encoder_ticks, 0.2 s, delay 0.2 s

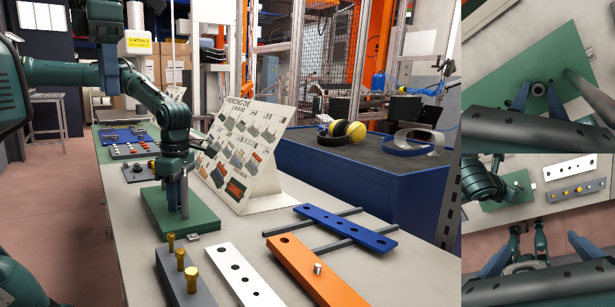R joints 122 51 -85 124 -56 102 -102, 304 -174 317, 0 0 -100, 0 -100 0, 110. L joints 90 -1 -107 77 94 -73 34, 441 -73 38, 0 0 -100, -70 -72 0, 33. Torso joints 421. Base. Camera 265 -719 337, 43 87 -25, 90 -44 1
3441,2623,1078,3460,1416,3207,890,110,3075,2035,827,2926,3117,1215,2430,33,421,0,0,2048

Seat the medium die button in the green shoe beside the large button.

3442,2623,1078,3459,1417,3208,890,110,3088,2037,831,2932,3127,1209,2431,37,421,0,0,2048
